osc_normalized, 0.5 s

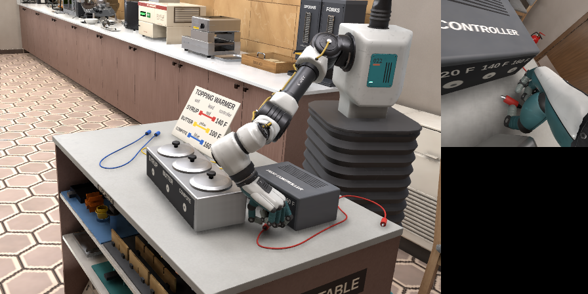R 512 -439 9, -6 3 -100, 44 90 1, 15, tips 17 26 106, 17 68 107, 6 44 74, -10 40 66, -21 39 60. Base. Camera 1598 -714 600, -94 12 -33, 12 99 5

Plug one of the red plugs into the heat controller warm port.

[0.002, -0.009, -0.073, 0.000, 0.000, 0.000, 0.68, 0.000, 0.000, 0.000, 0.003, 0.006, -0.001, 0.000, 0.000, 0.000, 0.000, 0.000, 0.000, 0.000, 0.000, 0.000, 0.000, 0.000, 0.000]
